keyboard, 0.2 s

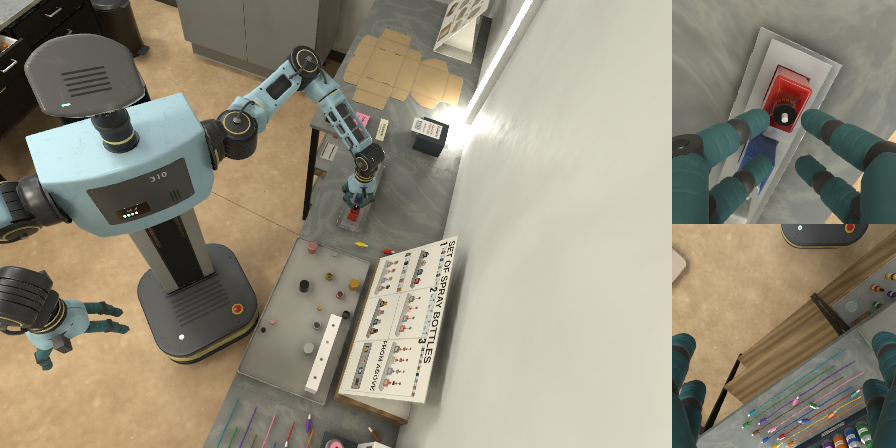R -369 799 189, 0 100 0, 85 0 52, 112, tips 19 -66 131, 19 66 131, -19 66 131, -19 -66 131. L 209 1100 738, 0 100 0, -100 0 -7, 20, tips 18 19 131, 19 -17 131, -19 -16 131, -19 16 131. Base. Camera 1198, 11 86 50, 99 -13 0

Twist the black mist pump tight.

L> a8 f1 s5 q25 x3 thumb -1 0 0 index 0 1 0
